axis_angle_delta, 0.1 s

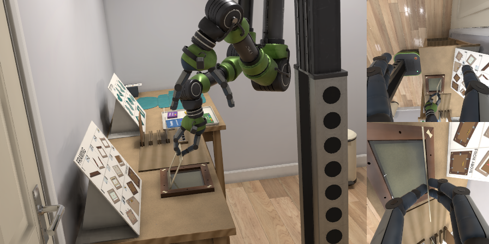R 420 56 921, 50 -2 -87, 87 2 50, 0, tips 0 -8 145, 12 8 146, -12 7 147. L 358 497 1207, 2 2 -100, 99 -14 2, 126, tips 0 75 145, 12 -74 147, -12 -74 147. Base. Camera 447 1669 1502, -3 -96 -28, -99 6 -11

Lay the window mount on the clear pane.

right position: -1.1 -0.1 -1.2; rotation: 0.65 0.73 -0.22 2.3; gripper: 0.4; thumb: 0.0 -0.3 0.0; index: 0.0 0.4 0.0; middle: 0.0 0.3 0.0
left position: 0.0 0.0 0.0; rotation: 1.00 0.01 -0.01 0.2
base: 0.0 0.0 0.0
